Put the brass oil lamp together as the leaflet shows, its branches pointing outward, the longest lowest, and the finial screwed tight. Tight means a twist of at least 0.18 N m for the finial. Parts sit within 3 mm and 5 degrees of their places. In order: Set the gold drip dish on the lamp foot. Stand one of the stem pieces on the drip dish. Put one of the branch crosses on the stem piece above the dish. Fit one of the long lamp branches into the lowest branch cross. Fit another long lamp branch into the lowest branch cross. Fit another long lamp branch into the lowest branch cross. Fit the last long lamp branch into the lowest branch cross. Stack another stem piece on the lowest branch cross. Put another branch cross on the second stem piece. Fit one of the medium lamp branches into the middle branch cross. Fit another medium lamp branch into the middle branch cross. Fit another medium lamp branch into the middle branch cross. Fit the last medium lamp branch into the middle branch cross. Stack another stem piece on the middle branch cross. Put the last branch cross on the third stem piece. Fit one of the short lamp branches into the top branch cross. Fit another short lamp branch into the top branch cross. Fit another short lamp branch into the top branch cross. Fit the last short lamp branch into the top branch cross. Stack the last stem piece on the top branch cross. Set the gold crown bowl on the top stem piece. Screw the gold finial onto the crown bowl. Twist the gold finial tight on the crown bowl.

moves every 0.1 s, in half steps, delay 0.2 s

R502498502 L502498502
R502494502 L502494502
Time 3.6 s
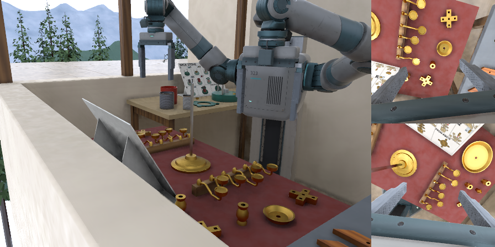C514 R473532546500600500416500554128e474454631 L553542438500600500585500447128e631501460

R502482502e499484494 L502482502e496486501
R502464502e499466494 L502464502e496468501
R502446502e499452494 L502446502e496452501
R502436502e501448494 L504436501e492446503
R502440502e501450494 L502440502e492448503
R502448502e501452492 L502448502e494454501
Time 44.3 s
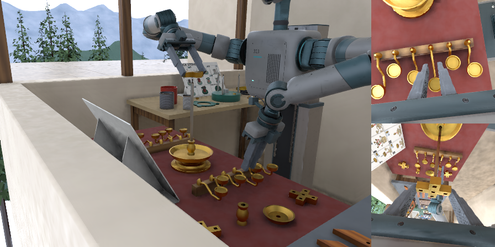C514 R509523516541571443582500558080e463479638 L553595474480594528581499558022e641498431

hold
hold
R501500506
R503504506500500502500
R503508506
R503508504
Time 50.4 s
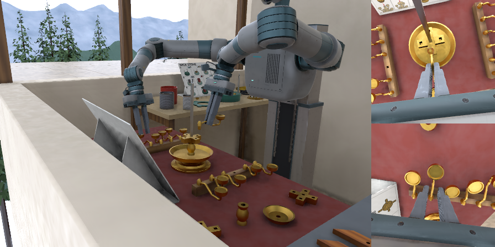C514 R457595563520594472582500558023e463503661 L522575529474595481444501583006e562488463

hold
hold
hold
hold
hold
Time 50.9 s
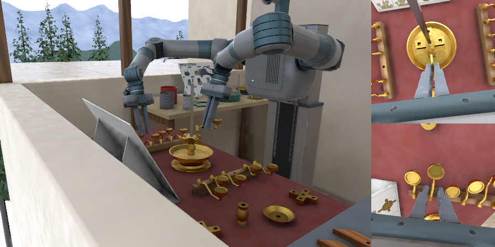C514 R457595563520594472582500558023e463503661 L521578528474595481443501582006e561489463

R504498497
L504496497
hold
hold
hold
L504500499
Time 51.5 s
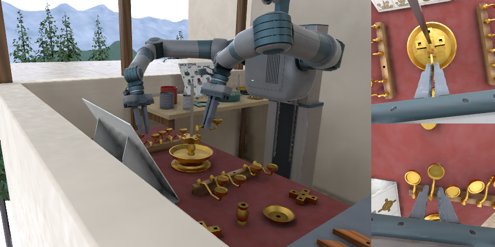C514 R457595563520594472582500558023e463503660 L521577528474595481443501582006e561489463

L504504501500498500500
L504508501e498502500
L502510502502498500500
L502510500
L504512499
L504512499
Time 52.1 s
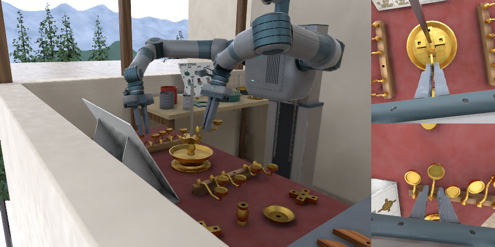C514 R457595563520594472582500558023e463503660 L521579528474595481442500581006e561490463

L504512501
L502512502
L502512500
L502510500
L504506499
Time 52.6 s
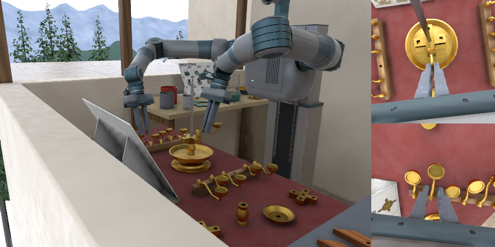C514 R457595563520594472582500558023e463503660 L521582528474595481442500581006e561492463

hold
R502498498
hold
hold
L502498500500500500500
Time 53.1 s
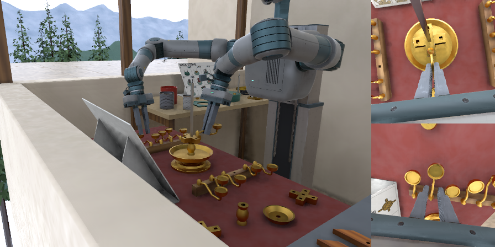C514 R457595563520594472582500558023e463503660 L521583528473594481442500581006e560493464

hold
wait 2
R505512495 L502498500500500500516
R509528491
R512540486502500500500
R512542486
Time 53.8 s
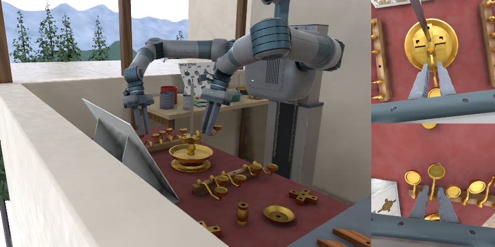C514 R458597562520594472582500558023e463504659 L521583528474594481442500581022e560493464

R510534486
R507524491 L504496501
R505512495 L511480504
R504504499500500500478 L515460506502502500500
L517442493500510500500
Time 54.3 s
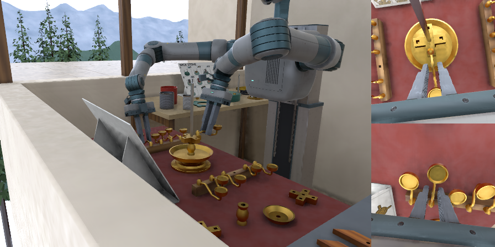C514 R459605560520594473582500558023e462508655 L522582529474595481442500581022e560493464

R504498499 L516438475500520500500
L511456452500532500500
L504480433500540500500e588486430
L498498421500544500500e596498429
R504494497 L496504420500544500500
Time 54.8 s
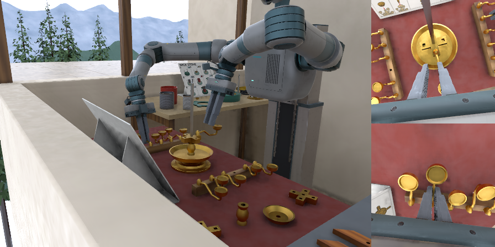C514 R459605560520594473582499558006e462508655 L524572522471595486457500590022e572485455

R504482499 L496506422500544500500
R504464497 L496508422500546500500
R504440497498498500500 L496508422500546502500
R505424493500496500500e500464500 L498510419500546502500e593512458
R513418482500484500500e497462480 L498512419500544502500
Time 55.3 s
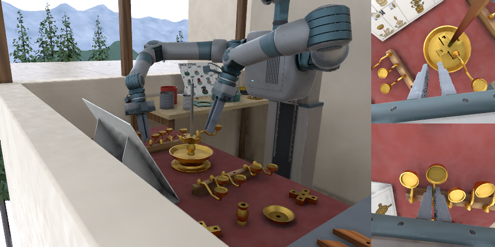C514 R459601560520594473582500558006e462507656 L523573506468595496488500599022e590487443

R523420468500472500500 L496514422500544502500
R532442455500462500500 L496516422500544502500
R535464450502458500500 L496520422500546500500
R534478446502456500500 L498522421500546500500
R534480446500456502500 L498526421498546502500
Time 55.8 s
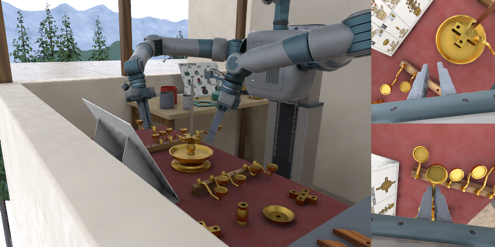C514 R464585552525594477567500574006e461499649 L522577486469595509526500597022e611491435

R535482448500456502500 L498528421498544502500
R535482450500456502500 L500530421498544502500
R535482448500454500500e502498417 L498532421500546500500
R533482449500454500500e505496412 L498536421500546500500
R533482449500456500500e509494410 L498536423500544502500
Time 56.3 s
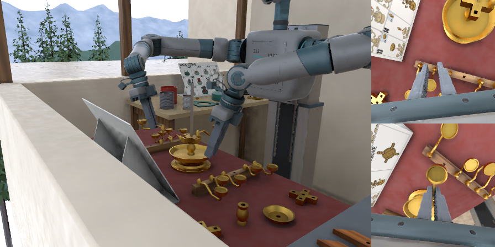C514 R471582541530594487541500591006e460499635 L521583469473594518555500583022e618496433

R533484449500456500500 L499540427498542502500
R533482449498456502500 L501540441498534502500
R533480449498456502500 L500540460498526500500e472524504
R533482450498456502500 L501530480e483516505
R531482451500456500500 Le484506502
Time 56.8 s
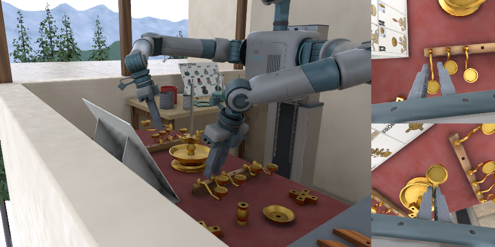C514 R479578528533594499502500600006e463498612 L521594452480594527580500561022e616506433

R531484451500456500500
R531482451500454502500
R531482449500454502500
R531484451498456502500
R531488453498458500500
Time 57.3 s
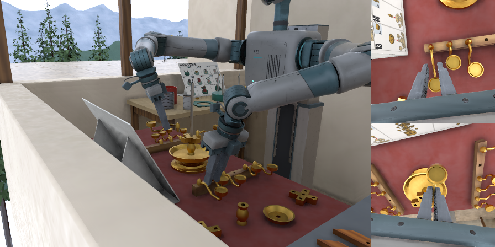C514 R486574516531595511467500594006e469498593 L521596451481594527581500559022e615506433

R530494459498460500500
R529514475500470500500
R527530494500484502500
R517528506500494502500
hold
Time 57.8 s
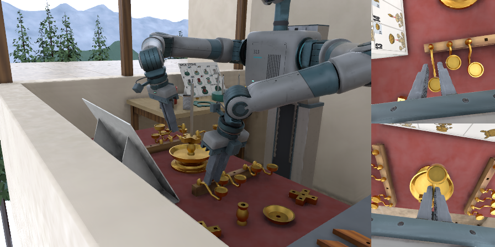C514 R493576508527595519443499582006e475500580 L521596451481594527581500559022e615506433

hold
hold
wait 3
R501498506 L499496504
hold
hold
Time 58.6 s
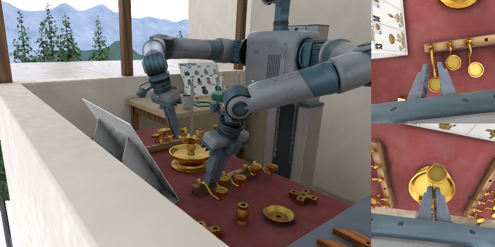C514 R494578508526595519443499582006e475500580 L521596451481594527581500559022e615506433

hold
hold
R500498502498500498500
R498502502
R498506502497498496500
R498508502
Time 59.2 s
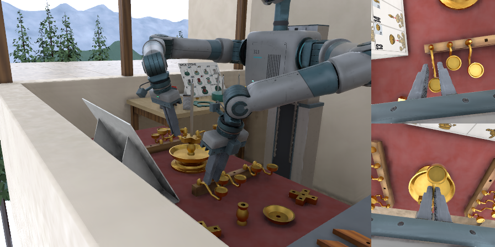C514 R494578508527595518443500582006e475501581 L521596451481594527581500559022e615506433

R501510504
R501510504
R501512504
R500512502
R500512502
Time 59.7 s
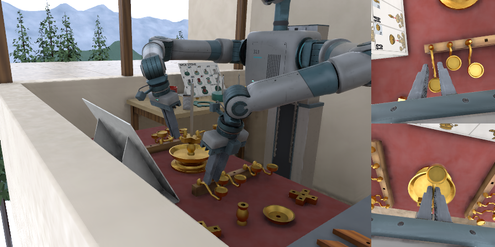C514 R494581509528594518442502581006e475503581 L521596451481594527581500559022e615506433

R500512502
R500510502
hold
hold
R500500502498500502516 L497512509500502502500
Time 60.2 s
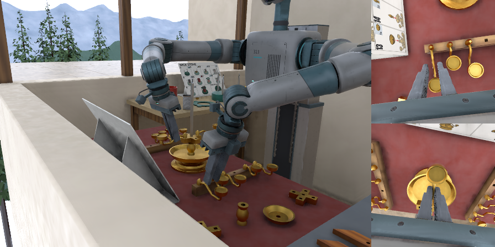C514 R493583508528594518442501581006e475504581 L521596451481594527581500559022e615506433

L494528513
L492538515
R501498504500500500500 L490536516502500500500
R501498504 L492530513
R500494502 L496520511
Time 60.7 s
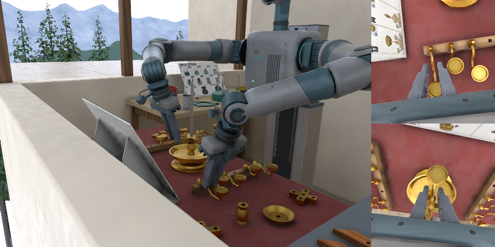C514 R493583508527595518442501581022e475504581 L519602453480594528581500558022e613510433

R496478499 L499510506
R490458498500502500500e505474495 L501504504498500502478
R483442507500510500500
R481440523500518500500
R489462544500528500500
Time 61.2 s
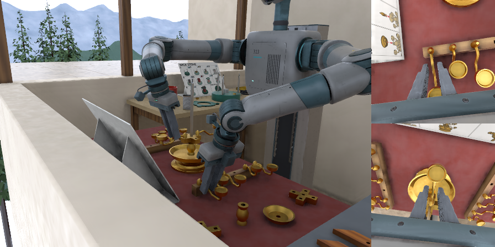C514 R492577508528594518444501583022e475500581 L518605454480594528581500558022e612511434

R495490563500536500500
R501510573500540500500
R502516577500542498500 L501494504
R504516576500542498500 L501482504
R504518576502542498500 L501466504
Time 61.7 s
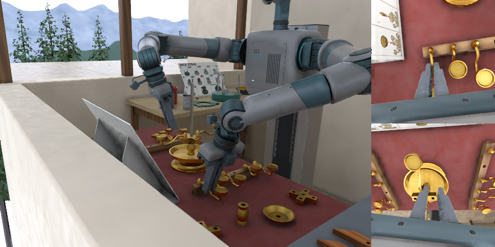C514 R490575521531595509468501595022e467497599 L518605454480594528581500558006e612511434

R504518576502540498500 L501446504
R502518577502540498500e482502592 L500432510
R502516577500542500500 L500418528
R501516575500542500500 L502412552500502498500
R501516575500542500500 L504422578
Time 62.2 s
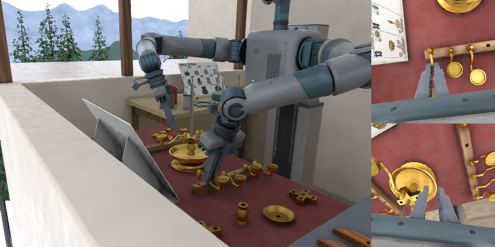C514 R490579536533594500497501600022e462498617 L518595455479594528581501558006e614507433

R501516575500540498500 L503438601e479458507
R499516575500540498500 L505452615
R501518575502542498500 L504458619500500498500
R501516575502542500500e509502588 L504458619
R501518575502542500500e512502593 L504460619
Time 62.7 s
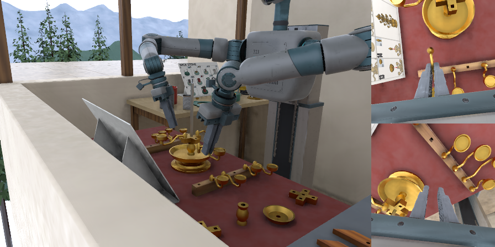C514 R490583553531594489529501596022e460498640 L519581475480594527582501558006e612497434

R499518575500540498500e516508595 L503470613
R499516575500540498500e521508596 L501482603
R501518575500540500500 L496506580
R501518573502542500500 L494522552
R501518571502542500500 L496520525500500500500
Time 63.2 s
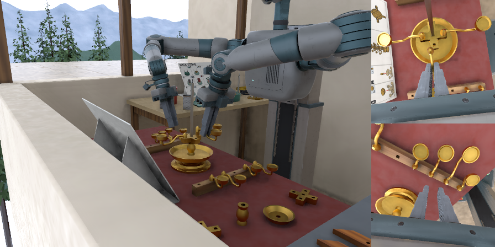C514 R490587569527594480559500581022e463499662 L518574500481594527582500558006e602490437

R500520567500538500500 L499510508
R500526555500530500500
R502530540500522500500
R501524522
hold
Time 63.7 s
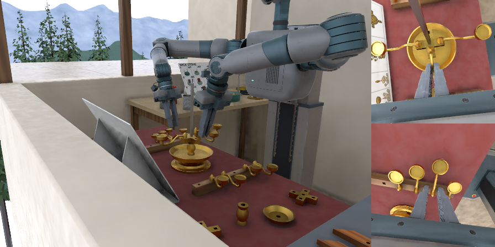C514 R489593584520594473580500560022e471503682 L517577505481594527582500558006e597492439

hold
hold
hold
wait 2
R504498497 L504498497
hold
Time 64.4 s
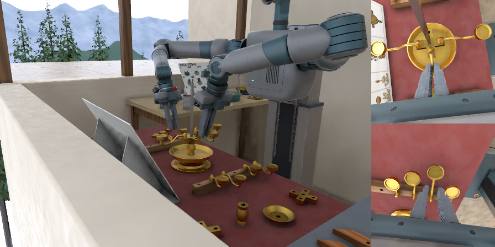C514 R489595586520594473582500558022e472505685 L517578505481594527582500558006e597492439

R504498497
hold
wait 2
L502500500
L504504497500502500500
L504508497
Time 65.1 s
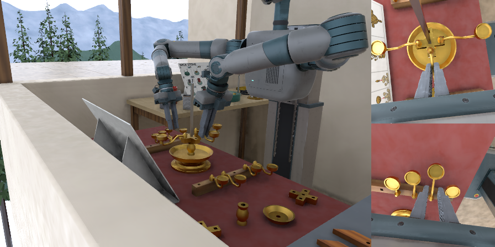C514 R489595586520594473582500558022e472505685 L517578505481594527582500558006e597492439

L504510497
L502512500
L502512500
L502514500
L502512500
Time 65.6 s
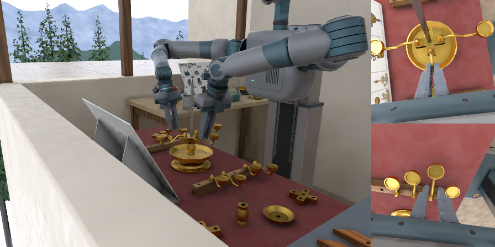C514 R489595586520594473582500558022e472505685 L517580504481594527582500557006e597493439

L502512500
L502512500
L502510502
hold
hold
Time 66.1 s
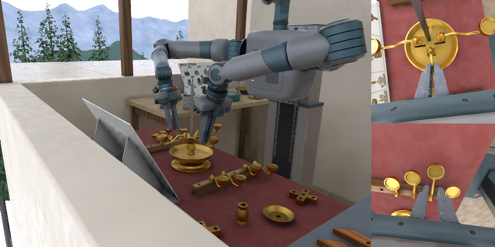C514 R489595586520594473582500558022e472505685 L517583504481594527582500557006e597495439

R502498500 L502498500500500500500
hold
hold
hold
hold
hold
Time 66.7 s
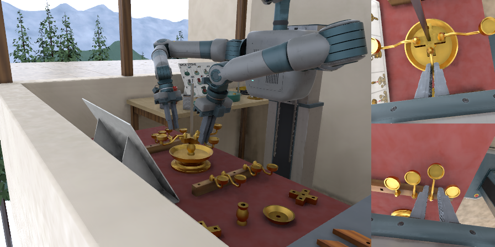C514 R489595586520594473582500558022e472505685 L517583504481594527582500557006e597496439

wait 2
R502500500 L502498500500500500516
R505514495
R508528489
R512538484
R510538484
R510532488
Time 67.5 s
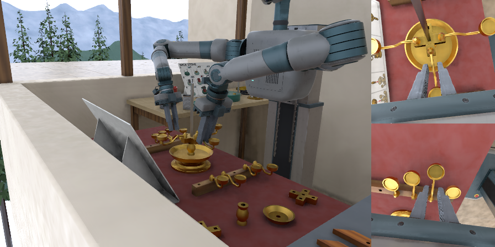C514 R490598585520594473582500558022e471506683 L517583504481594527582500557022e597496439

R509524493 L504496499
R505512495 L507482495
R504504497500500500478 L512462488
L518440469
L524432448502500502534
